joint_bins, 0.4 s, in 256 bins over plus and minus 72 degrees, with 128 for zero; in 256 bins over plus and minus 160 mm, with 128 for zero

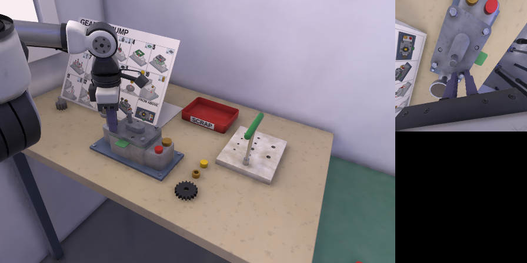R joints -87 95 93 135 88 84 4, 561 117 100, 0 0 -100, -78 -63 0, 17. Torso joints 669. Base. Camera 124 -336 517, 74 34 -58, 46 -88 7

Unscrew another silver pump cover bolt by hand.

128 128 128 128 128 128 209 39 127 128 128 128
